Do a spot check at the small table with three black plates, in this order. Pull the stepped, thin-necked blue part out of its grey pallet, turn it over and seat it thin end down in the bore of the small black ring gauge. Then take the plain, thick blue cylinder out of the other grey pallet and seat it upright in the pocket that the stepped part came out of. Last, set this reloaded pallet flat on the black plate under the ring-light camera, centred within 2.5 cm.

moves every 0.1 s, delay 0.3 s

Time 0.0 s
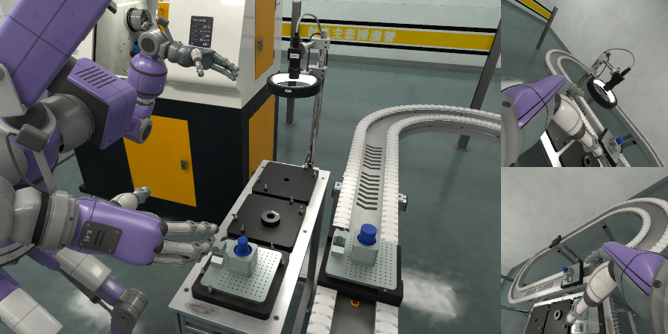C532 R479577348537543582584523451096t515488623i521606624m504606625r487607622e396606292 L483572499556533424422488438096t515512623i521394624m504394625r487393622e409624519

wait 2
Ri501500500r500489501
Ri502500500m501500500r500458494
Ri502500500m502500500r502437467
Rm502500500r503451448
Rr502479458
Rr501497480
Rr500499493
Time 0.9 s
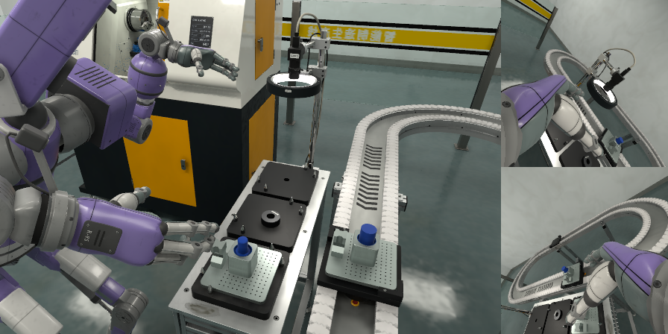C532 R479577348537543582584523451096t515488623i523605624m505606625r489549601e396606292 L483572499556533424422488438096t515512623i521394624m504394625r487393622e409624519

Rr500500495
hold
Li501500500r500511501
Li502500500m501500500r500542494
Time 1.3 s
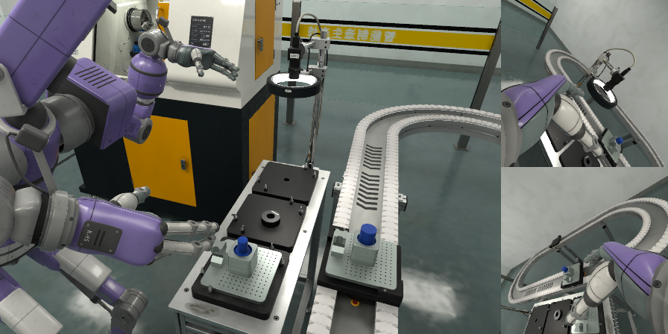C532 R479577348537543582584523451096t515488623i523606624m506606625r490539569e396606292 L483572499556533424422488438096t515512623i521394624m504394625r487393622e409624519

Li502500500m502500500r502563467
Lr503550448
Lr502522457
Lr501502478
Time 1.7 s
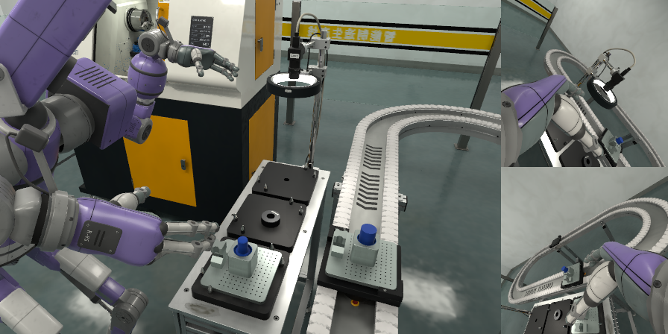C532 R479577348537543582584523451096t515488623i523606624m506606625r490540566e396606292 L483572499556533424422488438096t515512623i523395624m505394625r487424620e409624519

Lr500500492
Lr500499496
R500498500 L500498500r500500498
R500493500e497490499 L500493500e499494501
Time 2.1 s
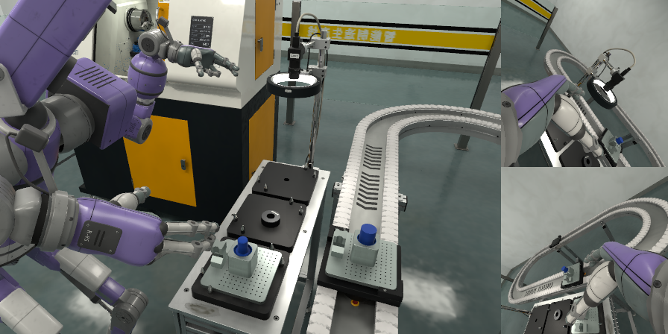C532 R479577348537543582584523451096t515488623i523606624m506606625r490540566e396606292 L483572499556533424422488438096t515512623i523394624m506394625r490460569e409624519

R499486500e495482498 L499486500e499487501
R499479500e495476499 L499480500e499481501
R500475500500500499500e497473499 L499476500500500500500e500477502
R500469500e500470499 L500471501e503473504
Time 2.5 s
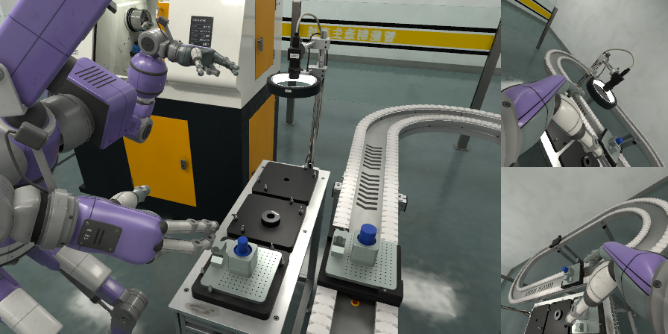C532 R479573348537543582584523451096t515488623i523606624m506606625r490540566e395602292 L483569499556533424422489438096t515512623i523394624m506394625r490460566e409621520

R500473500e500473500 L500474501e502475503
R500475500e499474500 L500475500500500499500e501477502
R500479500e497476500 L500478500e500480501
R499481500e497479501 L500481500e501482500
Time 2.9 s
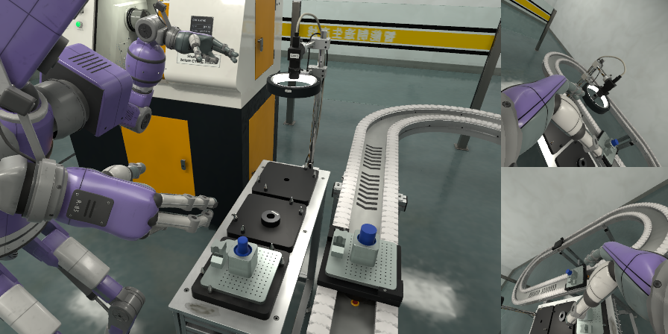C532 R479563348537543582584522451096t515488623i523606624m506606625r490540566e395591292 L483559499556533424422489438096t515512623i523394624m506394625r490460566e410611521

R500480500e497479501 L500481500e501481500
R500477500e498476501 L500477500e501478501
R500477500e497475501 L500477500e501478501
R500478500e496476501 L500478500e501478501
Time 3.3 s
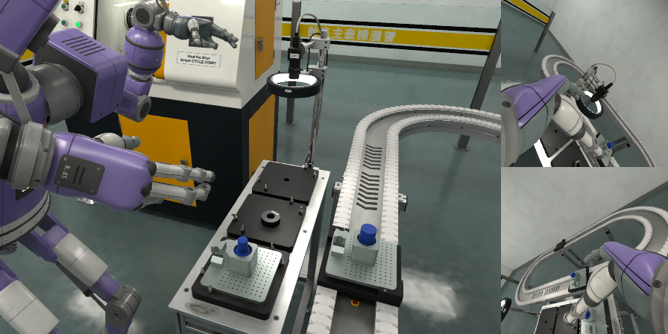C532 R478554348537543582584522451096t515488623i523606624m506606625r490540566e394581292 L483550499556532424422489438096t515512623i523394624m506394625r490460566e410602522

R500479500e496476501 L500479500e500479500
R500480500e495477502 L500480500e500480500
R500481500e494476502 L500480499e500480499
R501486500e492478502 L501484499e498483497
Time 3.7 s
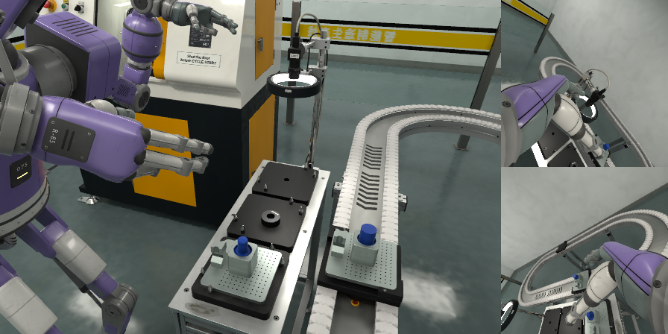C532 R479544348537542583584522451096t515488623i523606624m506606625r490540566e393571293 L483540499556532424422489438096t515512623i523394624m506394625r490460566e411593522

R501493499500500501500e492484502 L501491500500500501500e498488497
R501500499 L501499500e499496498
Le501500499
hold
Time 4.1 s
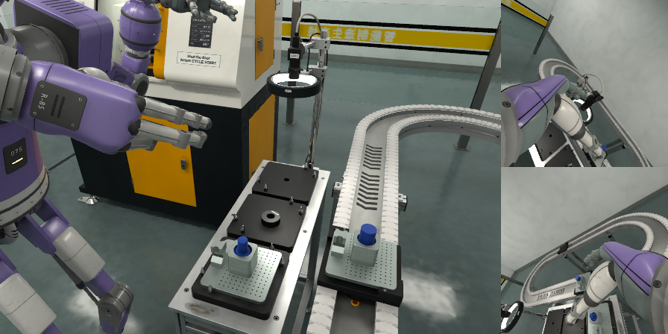C532 R479537348537543583584522451096t515488623i523606624m506606625r490540566e390562294 L483533499556532424422489438096t515512623i523394624m506394625r490460566e410586521

hold
L500499500
R500502502499500500500t500504501i500493501m500496500
R502509506497499500500t500509501i500488501m500491500
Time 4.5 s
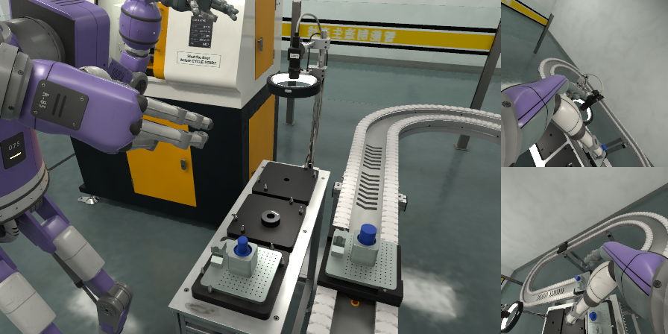C532 R479538348537543583584523451096t515488623i523606624m506606625r490540566e389562294 L483533499556533424422488438096t515512623i523394624m506394625r490460566e410586521

R504518511495497500500t500511501i500486501m500488500
R506525516493496501500t500513500i501488500m500488500
R507532520491495501500t500512500i501496500m500488500
R508538524489495501500t500505500i500496500m500495500
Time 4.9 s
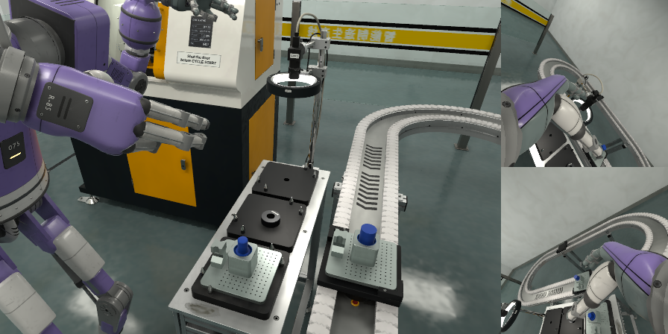C532 R480542350535546582585521452084t515496624i523593626m506597625r490540566e390563294 L483533499556533424422489438096t515512623i523394624m506394625r490460566e411586521

R509543527487494501500t500504500m500496500
R509544528486493501500t500505500m500499500r500500499
R510545529487493501500t500501500i500501500r500501500
R510545529487494501500t500503500i500499500m500498500r500501500
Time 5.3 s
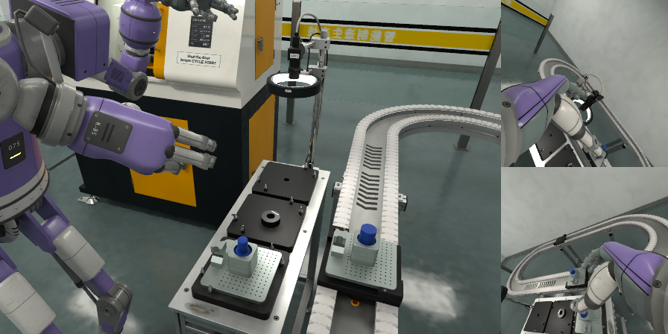C532 R483558359528559576588515456066t515506624i524586626m506588625r490540566e395568297 L483533499556533424422489438096t515512623i523394624m506394625r490460566e411586521

R509546529487494501500t500499500m500499500r500500501
R509545529487494501500
R510545528487494501500
R510546529486493501500
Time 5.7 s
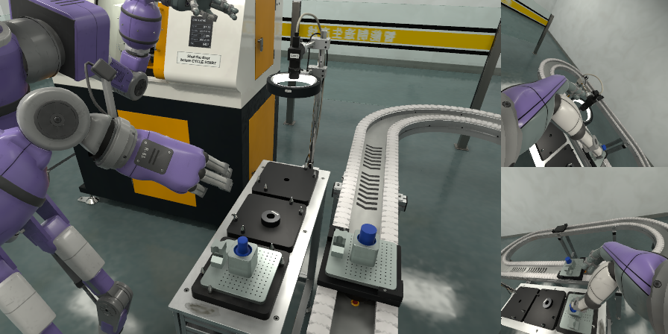C532 R487578371520573566592509462061t515510624i524585626m506586625r490541566e403574304 L483533499556533424422489438096t515512623i523394624m506394625r490460566e411586521

R509546529486493501500
R508546526487494501500
R507545521488494500500
R505544517489494500500
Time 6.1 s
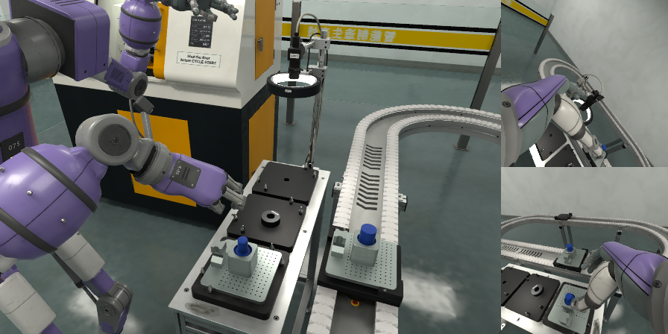C532 R490598382513585552595504470062t515509624i524585626m506586625r490540567e411580313 L483533499556533424422489438096t515512623i523394624m506394625r490460566e411586521

R503538511490495500500
R502530506492497501500
R501523502494498501500
R500512501
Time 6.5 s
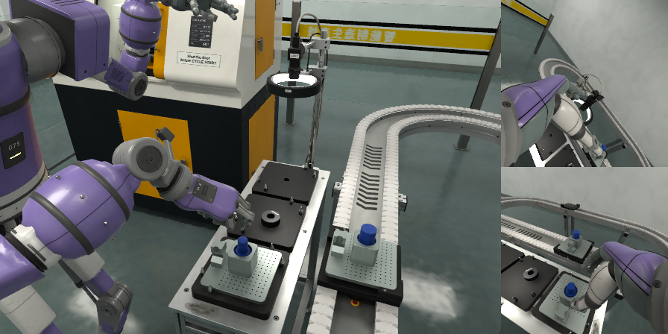C532 R493617389508593537598500479062t515509624i524585626m506586625r490540567e415585320 L483533499556533424422489438096t515512623i523394624m506394625r490460566e411586521

hold
hold
R508506506t500501500m500499500
R516513512t500505500i500496500m500495500
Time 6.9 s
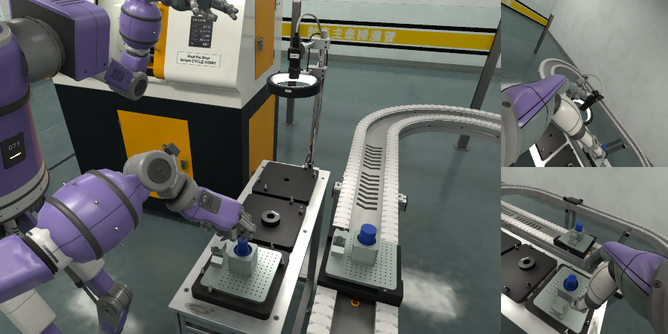C532 R493622390507594533598500480062t515509624i524585626m506586625r490540567e415586322 L483533499556533424422489438096t515512623i523394624m506394625r490460566e411586521

R519521514
R516525512500499499500t500505500i500496500m500495500
R509525507t500504500i500496500m500495500
R504520502t500504500i500495500m500495500
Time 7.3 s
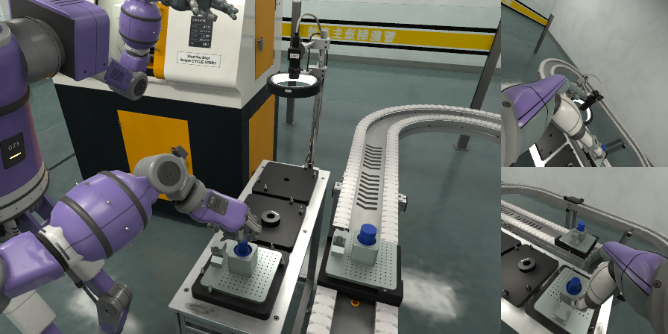C532 R498627393506594533598501480055t515512624i523582626m506582625r490540567e418587327 L483533499556533424422489438096t515512623i523394624m506394625r490460566e411586521

R501512500t500504500i500495500m500495500
Rt500504500i500494500m500495500
Rt500504500i500494500m500495500
Rt500504500i500494500m500495500
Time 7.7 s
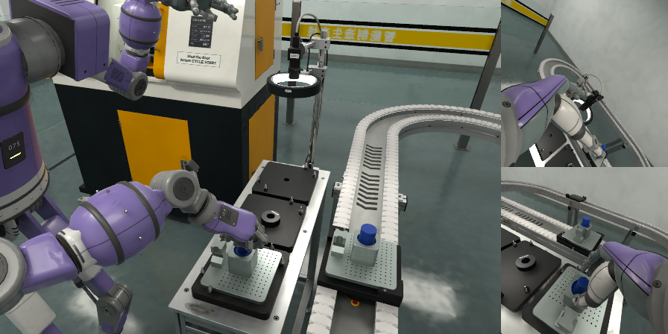C532 R501635395507594534598500481043t515517624i523576626m506575625r490540567e419590330 L483533499556533424422489438096t515512623i523394624m506394625r490460566e411586521

Rt499504500i500494500m500495500
Rt499504500i500494500m500495500
Rt500504500i500494500m500495500
Rt500505500i500494500m500495500
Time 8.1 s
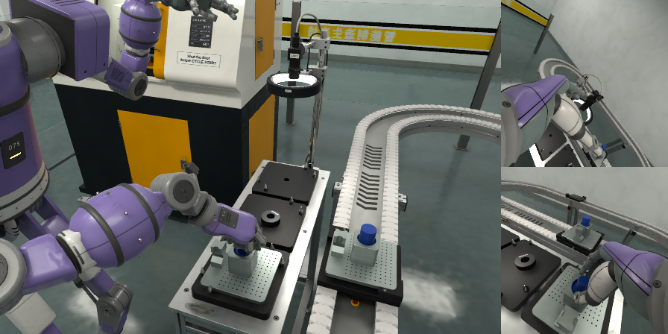C532 R501635395507594534598500481033t515521624i523569626m506569625r490540567e419590330 L483533499556533424422489438096t515512623i523394624m506394625r490460566e411586521

Rt500505500i500494500m500495500
Rt500505500i500493500m500495500
Rt500505500i500498500m500497500
Rt500501500i500497499m500499499
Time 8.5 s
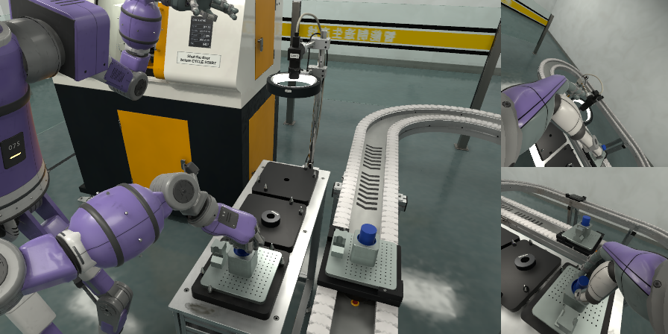C532 R501635395507594534598500481021t515527624i524562626m506563626r490540567e418590330 L483533499556533424422489438096t515512623i523394624m506394625r490460566e411586521

Rt501509497i499493497m500495497r500500498
Rt502517494i498489496m500491496r500500497
Rt502523492i498487496m500489496r500500497
Rr500500497
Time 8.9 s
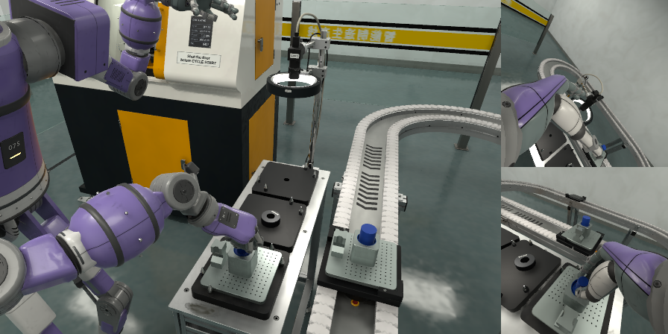C532 R501635395507594534598500481016t515529624i524559626m506561625r490540565e419590330 L483533499556533424422489438096t515512623i523394624m506394625r490460566e411586521

Rr500500497
Ri497488495m499489495r500500497
R500498501r500500497 L500501499t500497501i500506501m500503500
R500492501 L501505495499501500500t500492501i500511501m500508500
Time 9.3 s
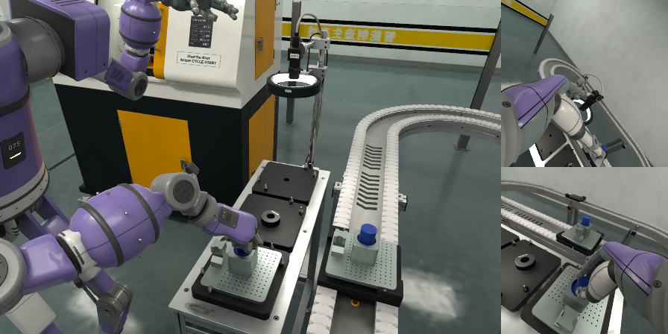C532 R501635395507594534598500481015t515530624i525558626m507561625r490540562e419590330 L483533499556533424422489438096t515512623i523394624m506394625r490460566e411586521

R500483500r500501497 L502511490497503499500t500488501i501513501m500512500
R499473499e504493497 L503516485496505498500t500489500i501505500m500512500
R499468500501500500500 L504520481495507498500t500496500i500504500m500505500
R499474499506501499500t503523492i497489496r500501499 L505523478494508498500t500499500i499500500
